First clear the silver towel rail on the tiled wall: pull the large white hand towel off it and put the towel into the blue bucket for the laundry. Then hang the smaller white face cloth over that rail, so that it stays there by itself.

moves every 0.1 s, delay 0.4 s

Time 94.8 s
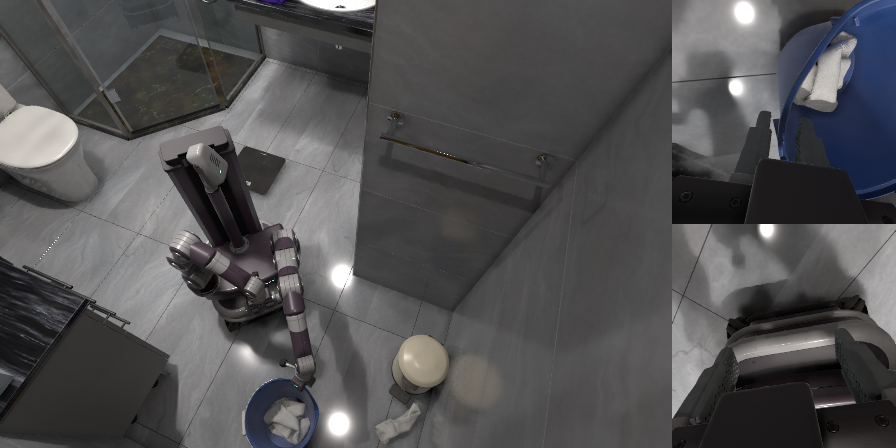C559 R424892379500600500407499462094e370802406 L465919309489598484444481419026e457838381

L499504501497499492500
L500507500497499489500
L499509499496499488500
L499515498497499492500
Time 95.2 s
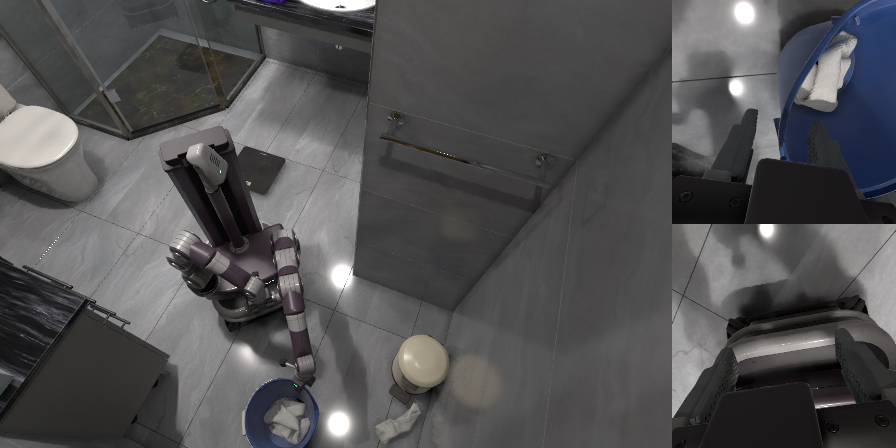C559 R424892379499600500407499462094e370802406 L464918310489598484444481419050e457837381

L500517497498500496500
L502520496
L502521496
L502517496
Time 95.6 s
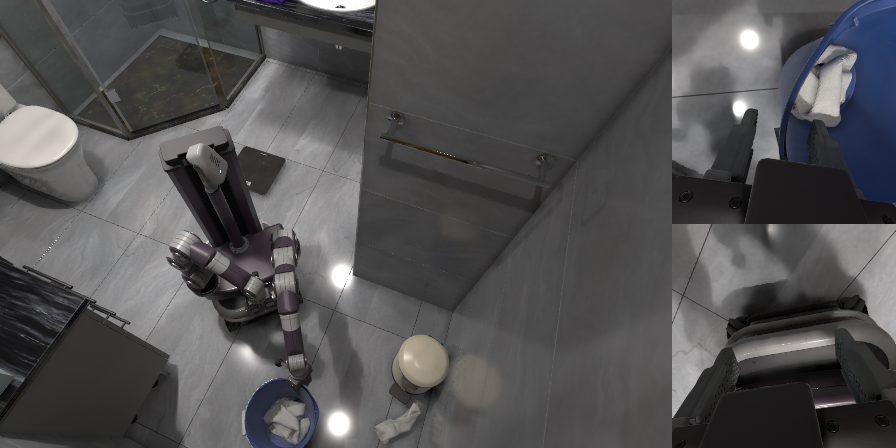C559 R424892379499600500407499462094e370802406 L464922309504598479442485420050e453835382

L501511497
L500505499
hold
L500499500
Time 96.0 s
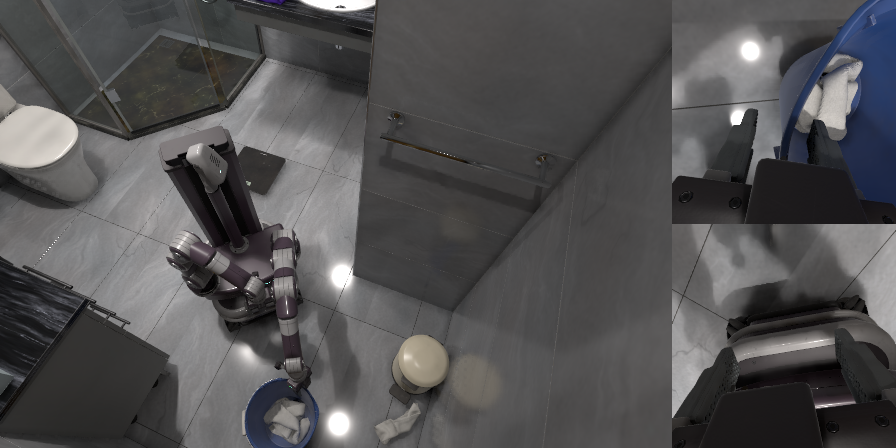C559 R424892379500600500407499462094e370802406 L465931308507597478442486420050e452840379

hold
L500499500500500500483
hold
L500499500500500500475
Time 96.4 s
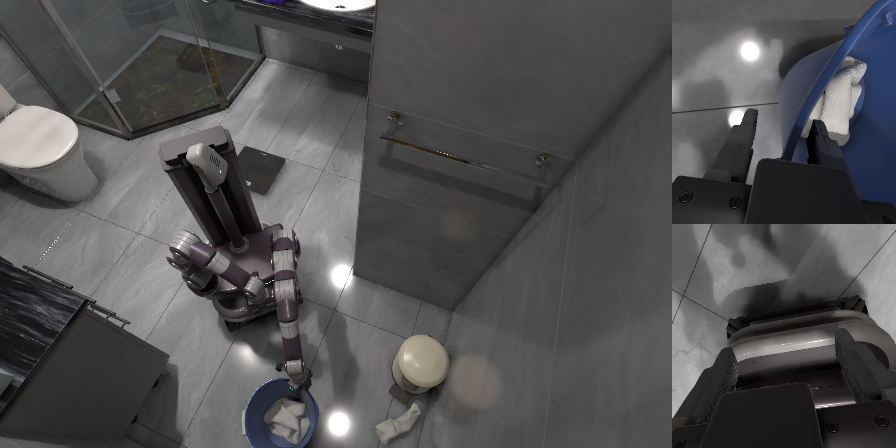C559 R424892379500600500407499462094e369802406 L465934307507597478442486420050e453842378

hold
L500499500500500499491
L500499500500500500491
L500499499499500501491
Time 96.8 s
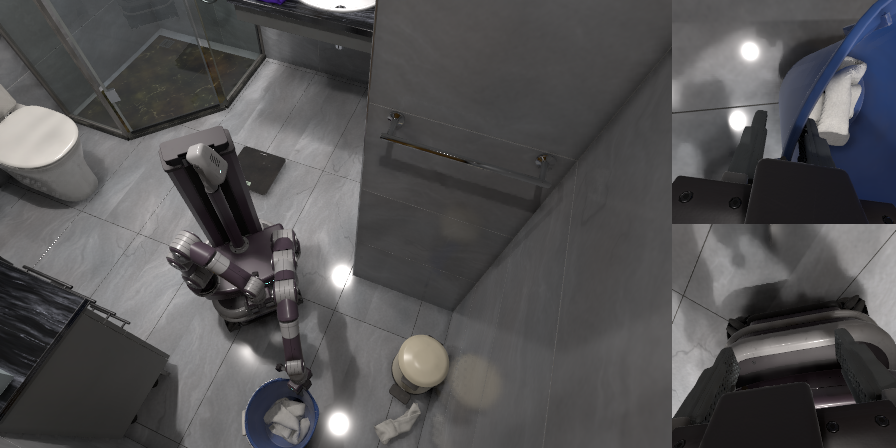C559 R424892379500600500407499462094e370802406 L465934307507597478442486420020e453842378

L499499500498500501491
L499499500498500501491
L499499499498500501500
hold
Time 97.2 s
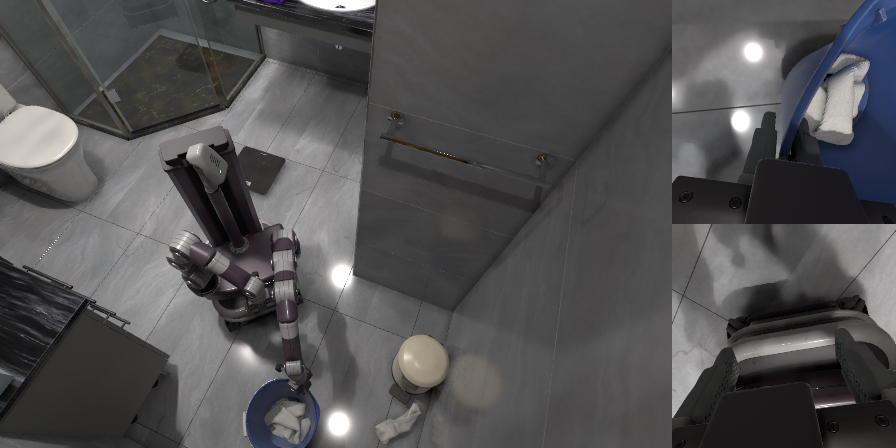C559 R424892379500600500407499462094e370802406 L465934307508598479442488420017e452843377

hold
hold
hold
hold
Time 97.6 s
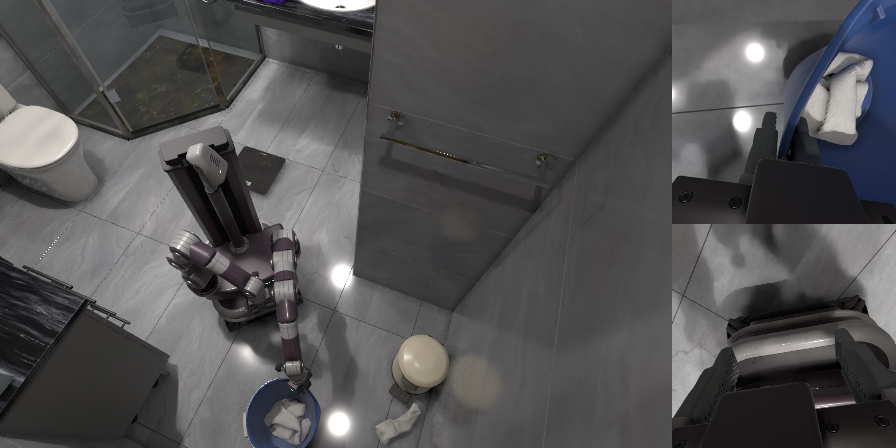C559 R424892379500600500407499462094e370802406 L465934307509598480442489420016e452843377

L500497499
hold
L499497499
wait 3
L501496500497500502500
L502495501495499503500
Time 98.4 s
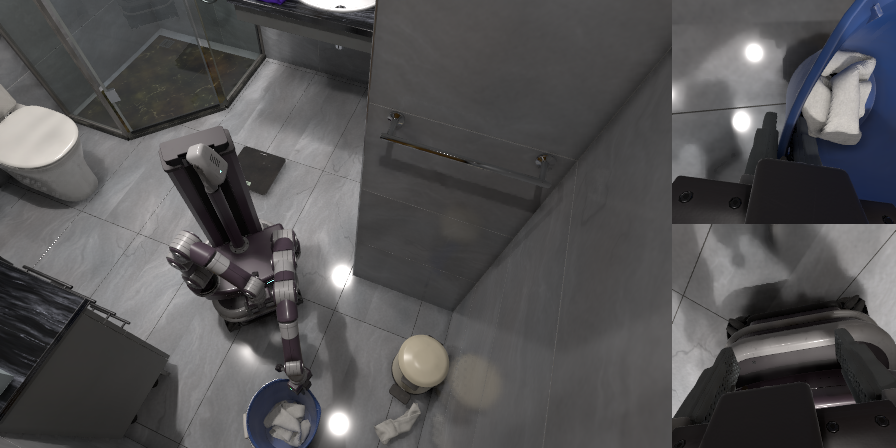C559 R424892379500600500407499462094e369802406 L465934307509597480442488420015e452843377

L504494503493497505500
L506495505492496506500
L507495504491495506500
L509494504490494506500
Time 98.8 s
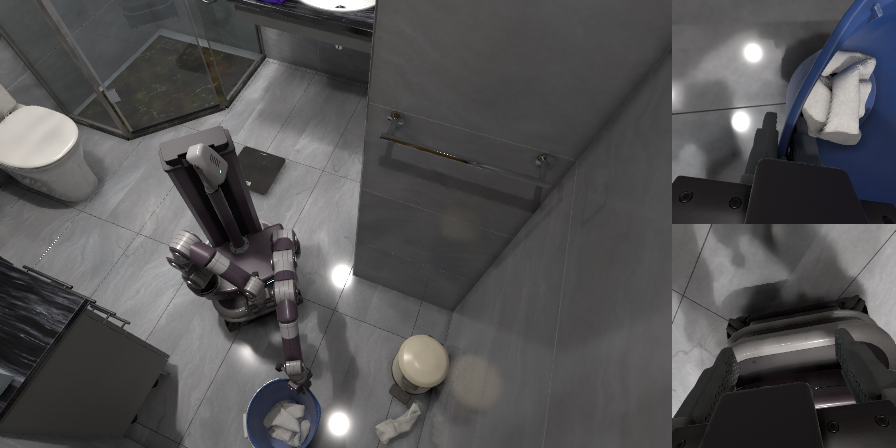C559 R424892379500600500407499462094e369802406 L465934307508597478442487420015e452842378

L509496503489493506500
L509499501490492506500
L508501499491492506500
L509501498490492505500
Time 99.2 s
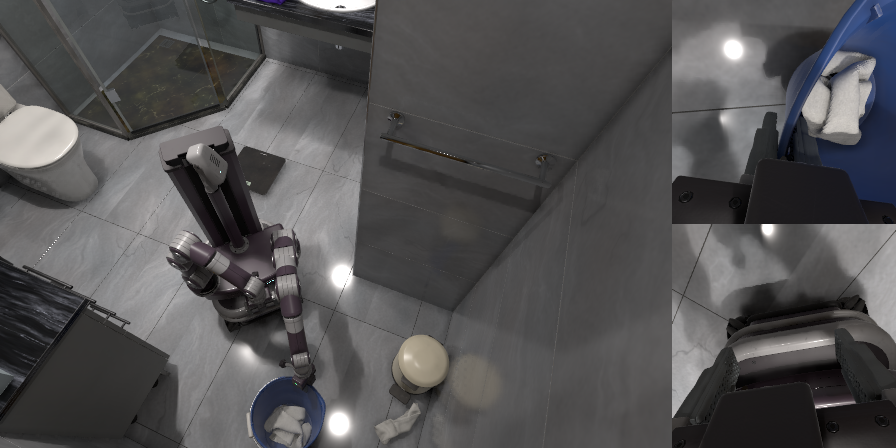C559 R424892379500600500407500462094e369802406 L468933309503595468449474418015e455838381

L511501495490492504500
L514500491491491504500
L517499486492490503500
L519499481493489502500
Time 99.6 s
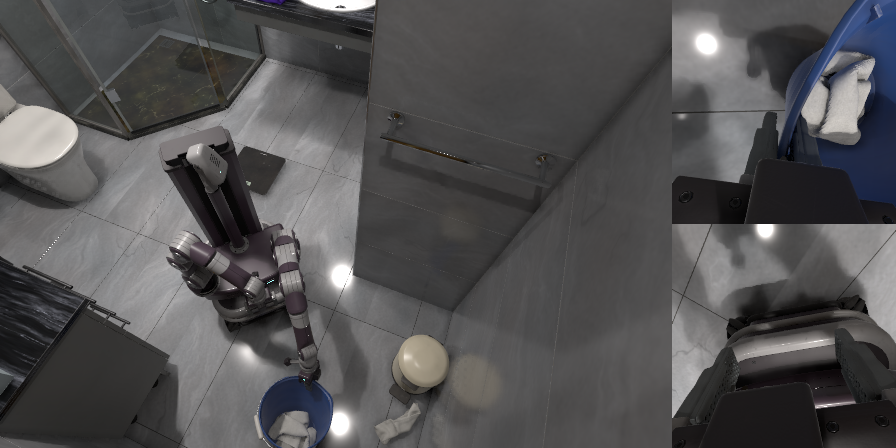C559 R424892379500600500407499462094e369802406 L472934309501590456461460417015e459835383

L521499478493489502500
L522498476493489502500
L522496475492488501500
L521497474492488501500
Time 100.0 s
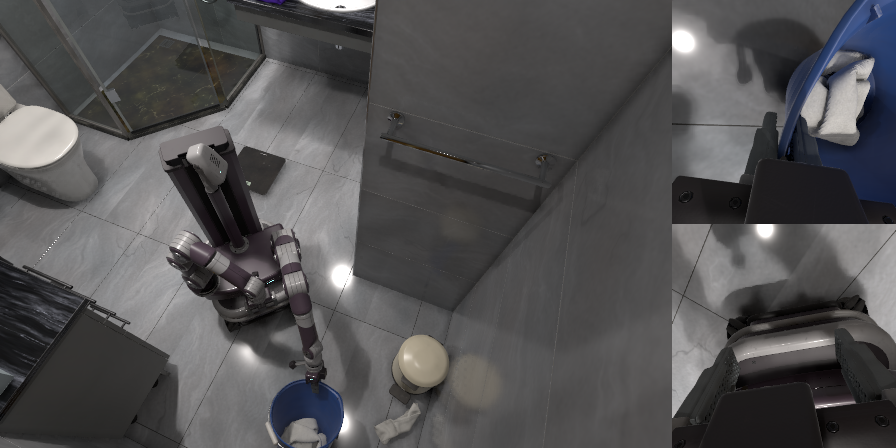C559 R424892379500600500407499462094e369802406 L479936306505585448474451417015e462838383

L519497474492489501500
L517497475493489500500
L514497475492489499500
L510499478491489499500
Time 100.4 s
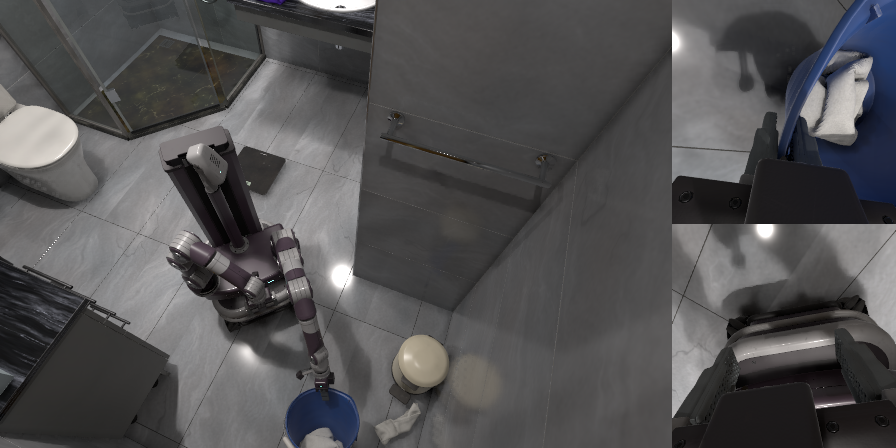C559 R424892379500600500407499462094e369802406 L489938299513582444490445417015e465844380

L511501483491489499500
L516501484492489499500
L520501481491489499500
L522501480490490498500
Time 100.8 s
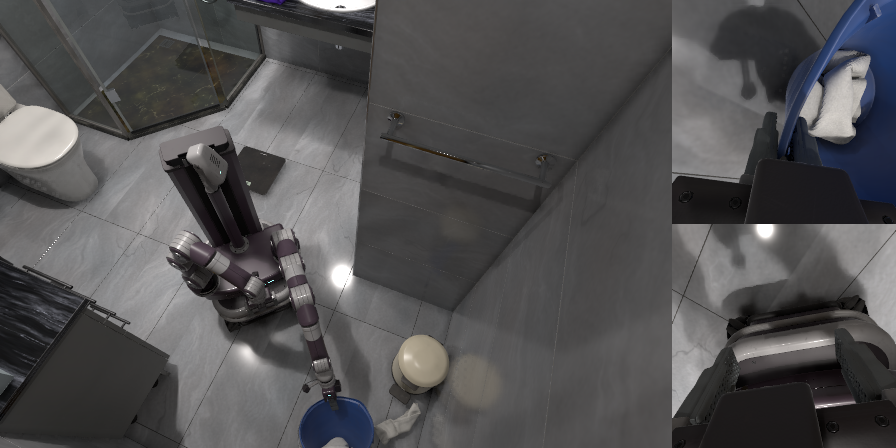C559 R424892379499600500407499462094e369802406 L498939290523579443505440420015e467852377

L523502480490492497500
L521502481490493497500
L517500485492494497500
L512498489494497497500
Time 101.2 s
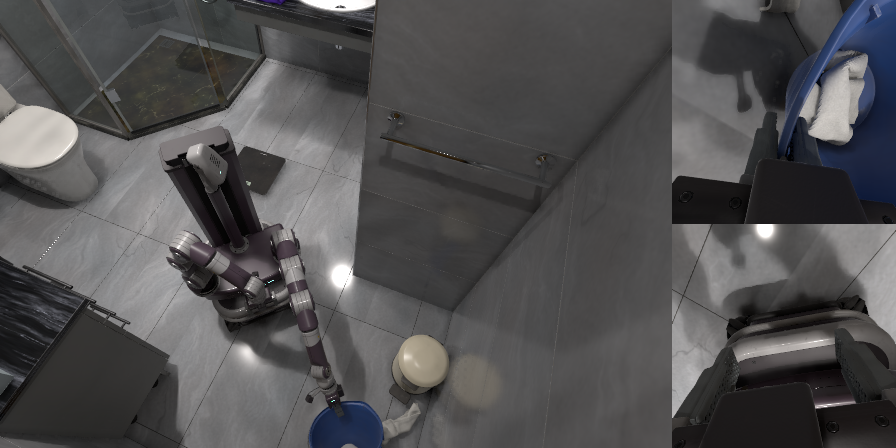C559 R424892379499600500407499462094e369802406 L504942284534574442518434427015e466861374

L507496492495499498500
hold
hold
L501496496496500499500
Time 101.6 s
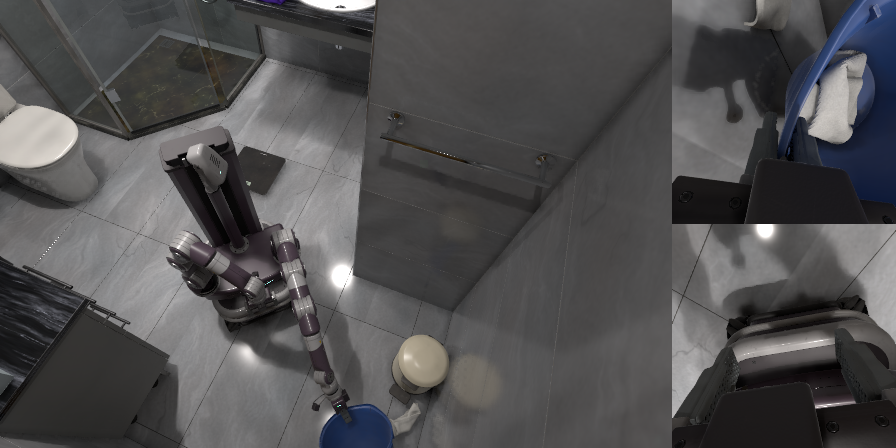C559 R424892379499600500407499462094e369802406 L511945279541569440523428434015e468874373

hold
L502496496496500498500
hold
hold
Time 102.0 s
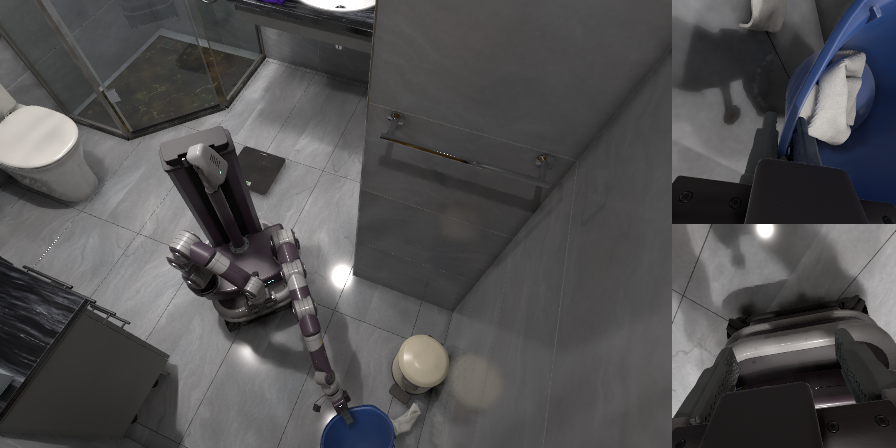C559 R424892379499600500407499462094e369802406 L512945279542567439523427435015e468876373

hold
L501496496496500499500
hold
hold
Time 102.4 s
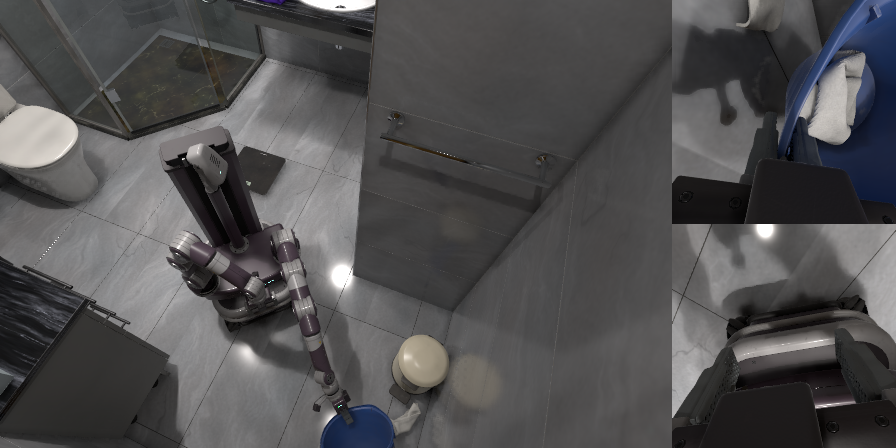C559 R424892379499600500407499462094e369802406 L512945279543566438522426437015e468876373

hold
L502497496
hold
L504495498497499499500
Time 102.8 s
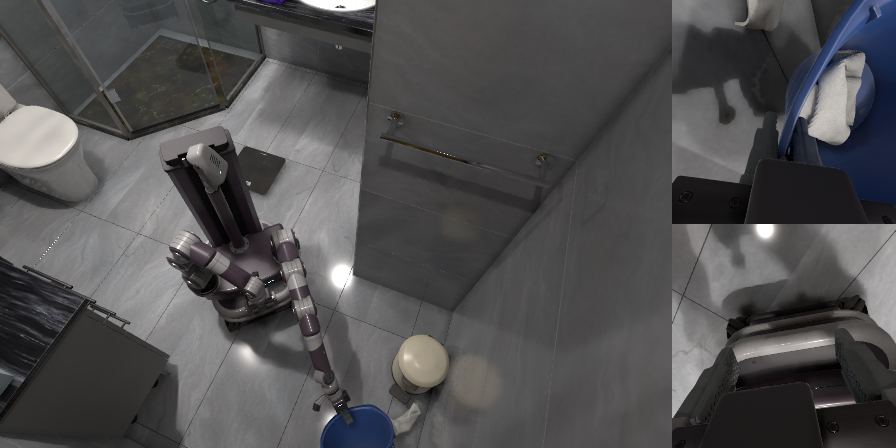C559 R424892379499600500407499462094e369802406 L512945279543565437522425437015e468876373

L505492501498498499500
L508488505498497499500
L511485509498497500500
L513485513499496500500
L514486516499495500500
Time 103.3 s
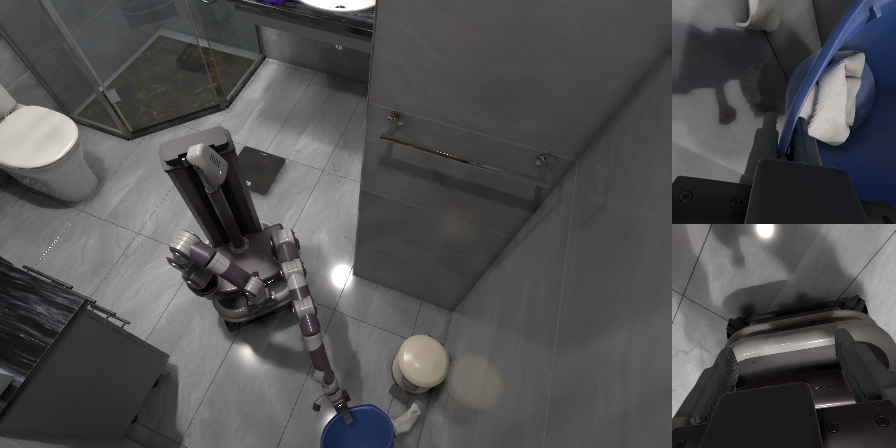C559 R424892379499600500407499462094e369802406 L512945279543565438522425437015e468875373

L515488517499494499500
L516490519499494499500
L516494520499495500500
L515496519499495500500
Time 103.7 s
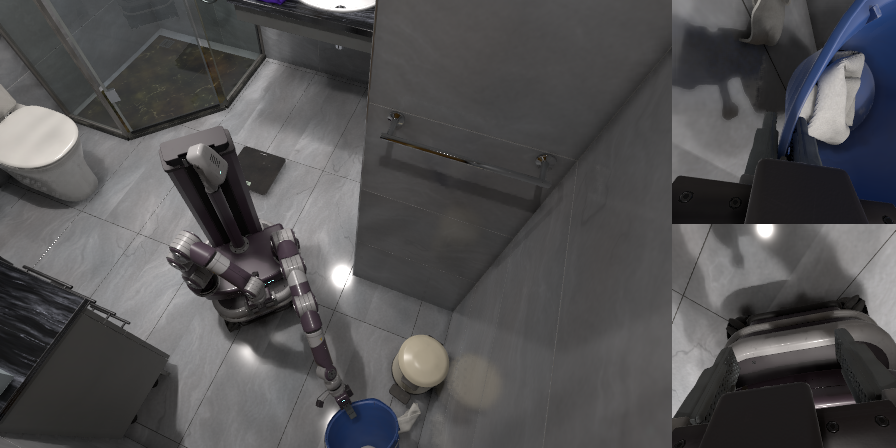C559 R424892379499600500407499462094e369802406 L516940284545567441526427437015e469868375

L513499516499496499500
L511501511499497499500
L508505506
L506508502
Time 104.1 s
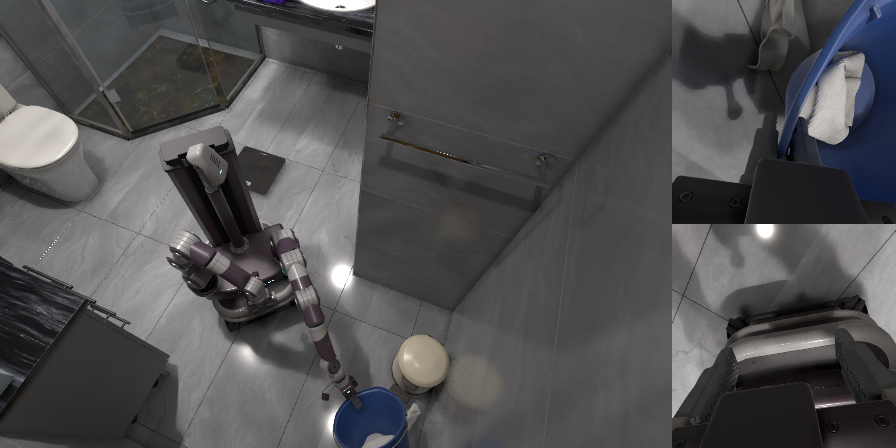C559 R424892379499600500407499462094e369802406 L522938294549568446532428438015e471862379

L504508499498500499500e502516498
L502508497499500499500e501514498
L501507496e500515498
Re500501500 L501506496e499517500
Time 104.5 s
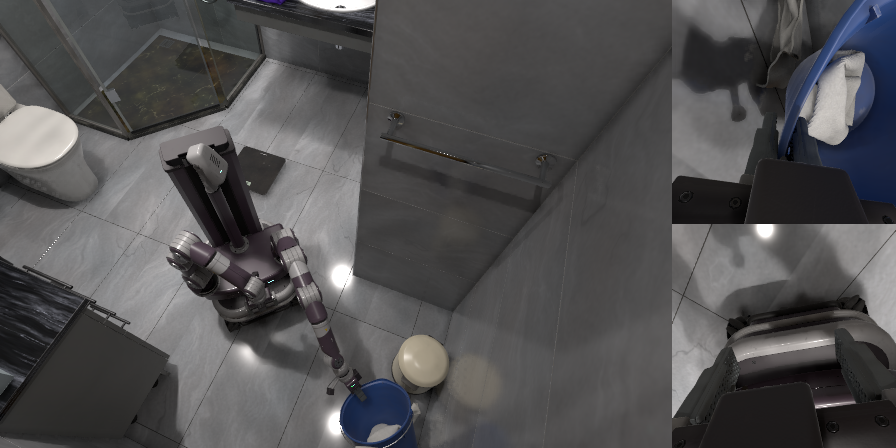C559 R424892379499600500407499462094e369802406 L526940300551570449536430439015e473861381

L501503497e500514501
Re501499500 L501501498e499512501
Le499510501
Le501506501
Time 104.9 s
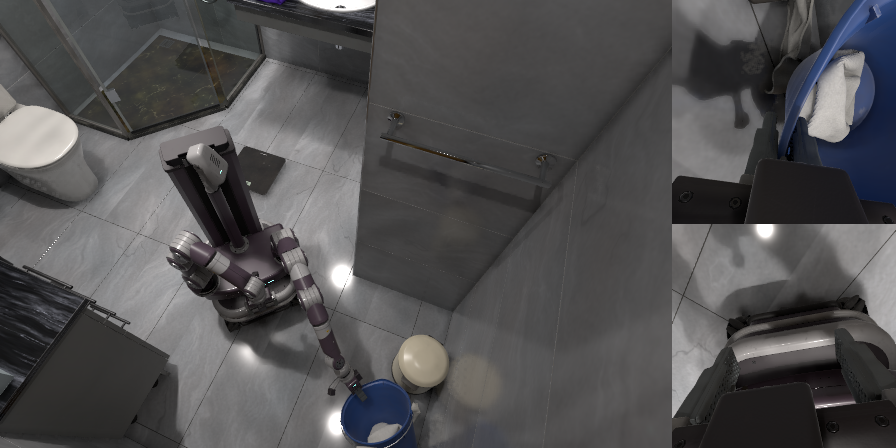C559 R424892379499600500407499462094e369802406 L527945300550571450536431437015e474865380

Le500507500
Le500507500
Le500507500
hold
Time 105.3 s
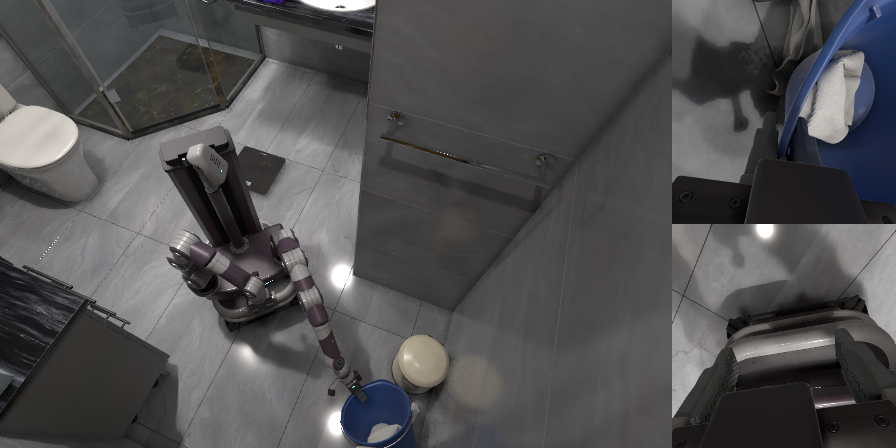C559 R424892379499600500407499462094e369802406 L527947300551570450536430438015e474868381

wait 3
L501497499499500499500
L500497501
L499496504500499500500
L497495506501499500500
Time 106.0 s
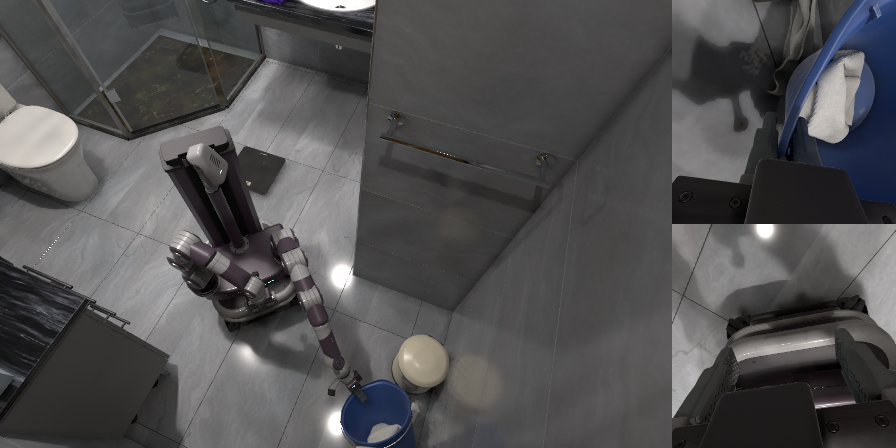C559 R424892379499600500407499462094e370802406 L527947300550570450536430438015e474868381

L496494509502499500500
L495493510502499501500
L494491510502499501500
L493490509501499501500
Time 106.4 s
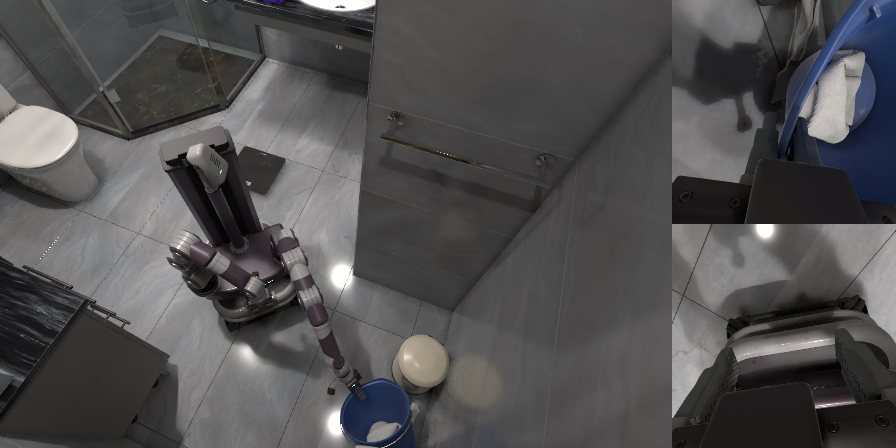C559 R424892379499600500407499462094e370802406 L526947302550573452537433436015e474866381

L493490508501500501500
L494491506501500501500
L496492503500499500500
L498494501499499499500
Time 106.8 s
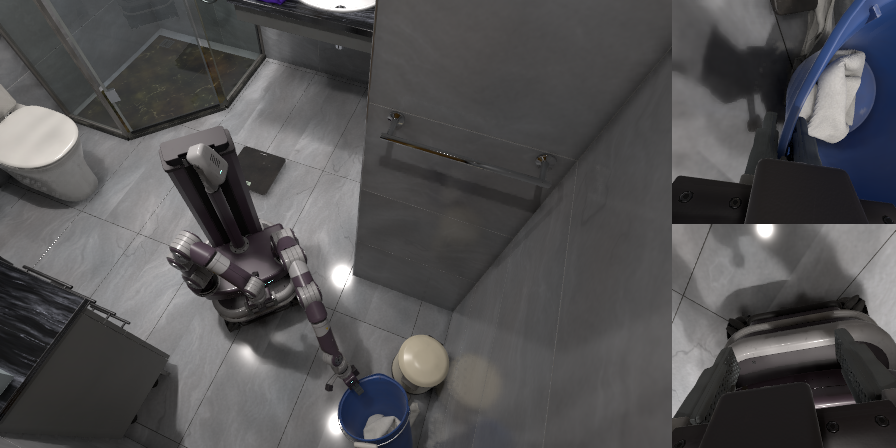C559 R424892379499600500407499462094e370802406 L523946307548577458539438432015e473860381

hold
L501495498498500499500
hold
hold
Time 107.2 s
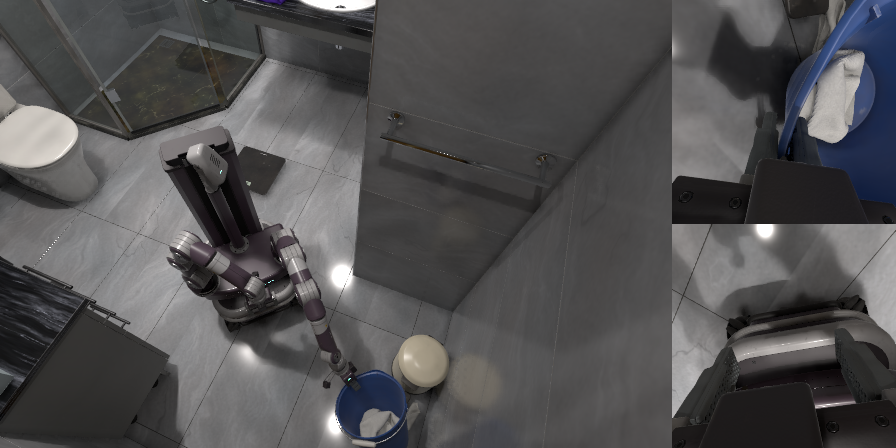C559 R424892379499600500407499462094e370802406 L520944311546580462542442430015e472854382

L502496497497500498500
hold
hold
hold
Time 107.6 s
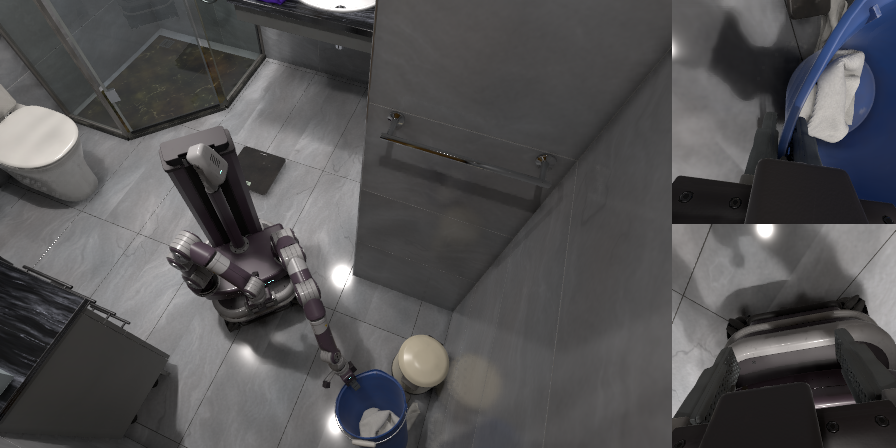C559 R424892379499600500407499462094e370802406 L520944311545581462542443429015e472854382

hold
L500493497497500498500
L499489497496501497500
L497483495494502497500
L495481493494501497500
L496482488494501496500
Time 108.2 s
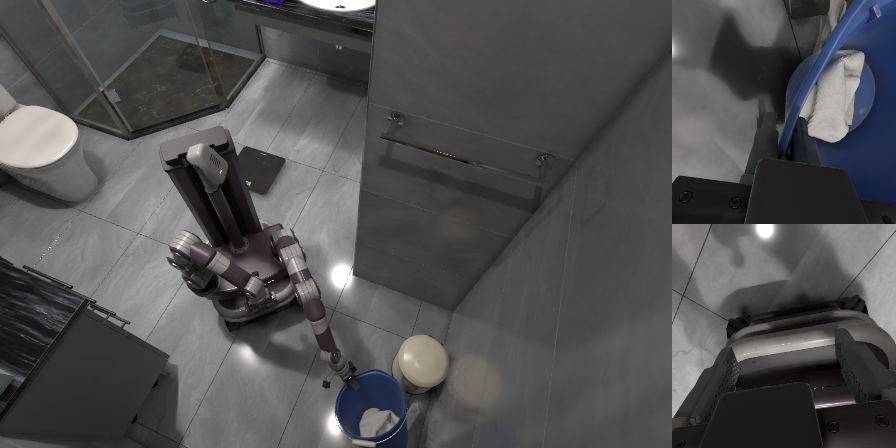C559 R424892379499600500407499462094e369802406 L520944311546581462542443429015e472854382

L499487481493502496500
L503492474493503497500
L505498469494503497500
L507501466494503496500
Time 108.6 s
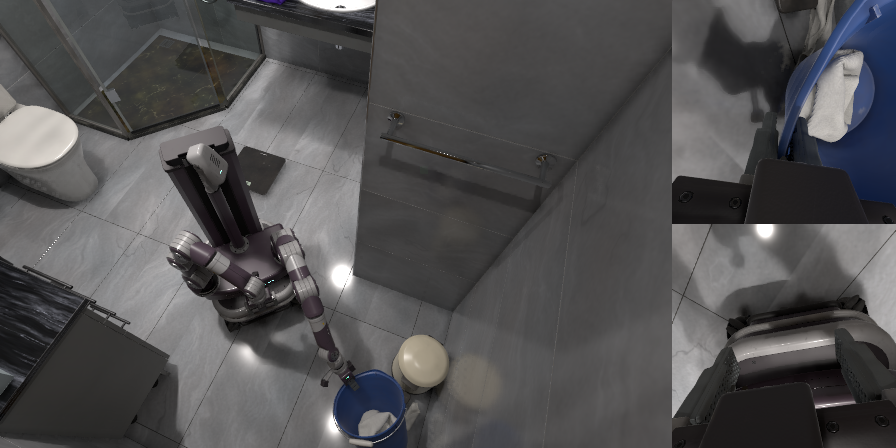C559 R424892379499600500407499462094e370802406 L518939310547578458539439431015e470851384

L508502466493503496500
L508503470494503497500
L508506475495502497500
L508509482
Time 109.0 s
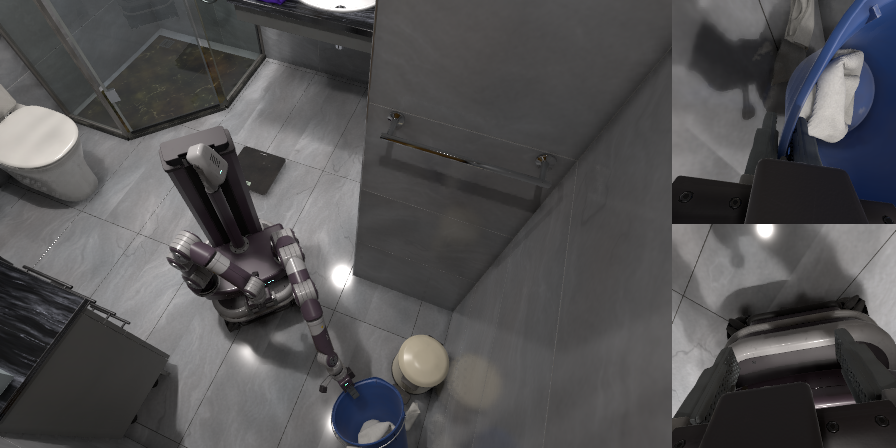C559 R424892379499600500407499462094e369802406 L518937300547574452535434433015e470855381

L507511487
L505510492
L503509494
L502506495497501499500
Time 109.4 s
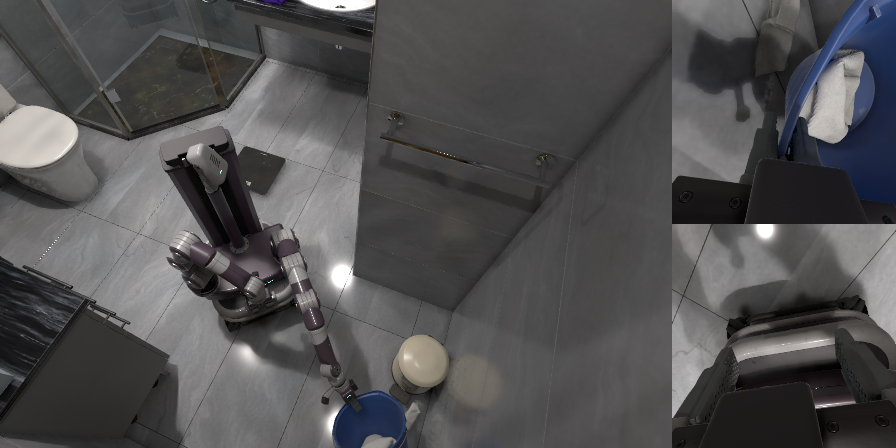C559 R424892379500600500407499462094e369802406 L521941289547571448531431434015e471867376

L502503497
L502499497
L502497497497499499500
hold
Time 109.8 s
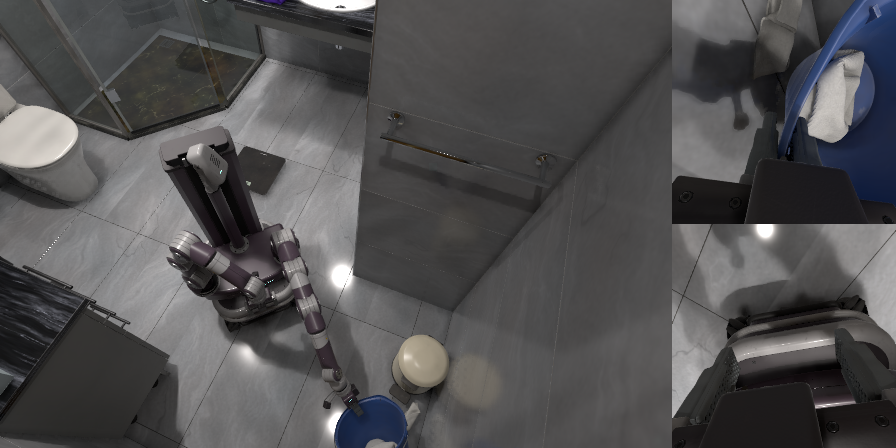C559 R424892379499600500407499462094e369802406 L523946286548570447530431435015e472877375

hold
hold
hold
hold
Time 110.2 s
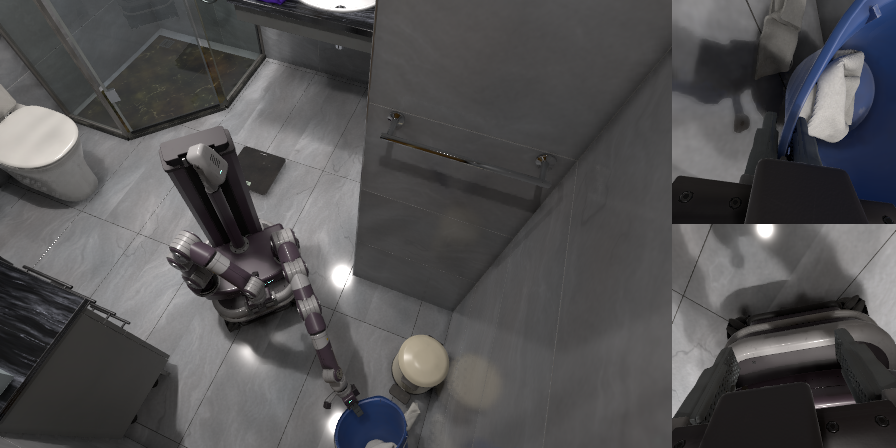C559 R424892379499600500407499462094e369802406 L523948286547571447531431435015e472878375

L502498497
L502499497
L502500497
L501500497
L501500497
L502500497
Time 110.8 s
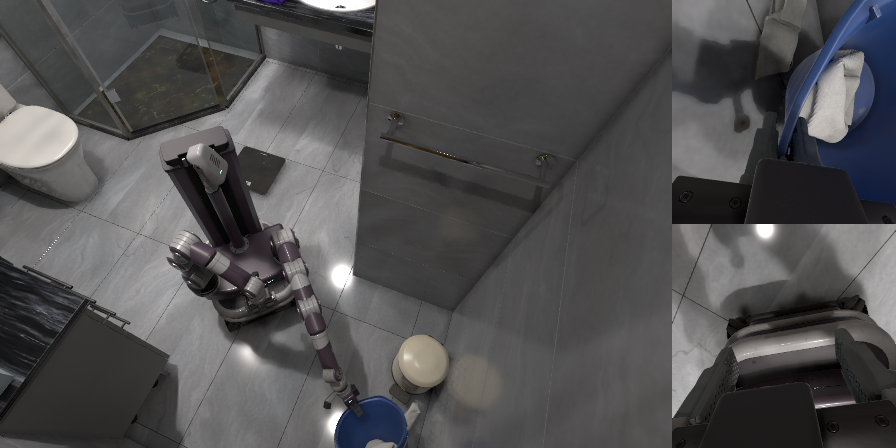C559 R424892379499600500407499462094e369802406 L523948286547571447531431435015e472879375

L502500497
L502500497
L501501497
L499497501
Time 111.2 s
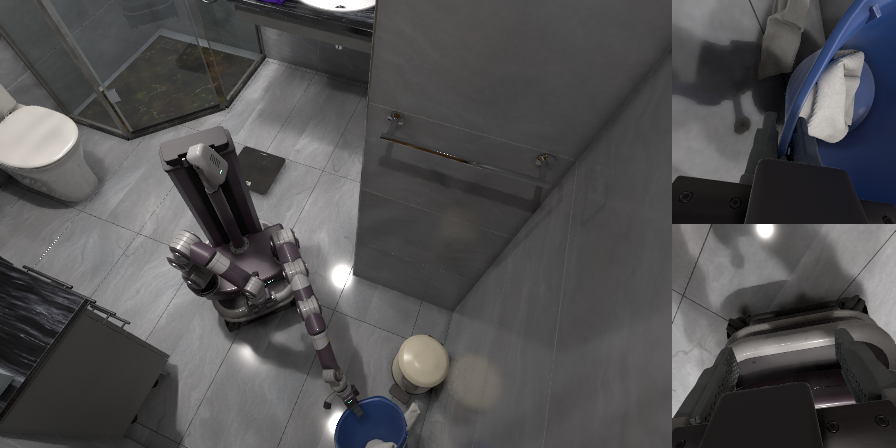C559 R424892379499600500407499462094e369802406 L523950286547571447531431435015e472880375

hold
hold
hold
hold
